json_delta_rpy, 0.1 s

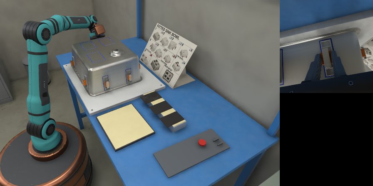R 688 142 69, -20 -77 -61, 97 -25 0, 23. Base. Camera -126 -1105 794, 55 56 -63, 71 -70 0

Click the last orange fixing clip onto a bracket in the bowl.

{"arm": {"position": {"x": 0.2, "y": -1.4, "z": -0.6}, "grip": 0.00}}
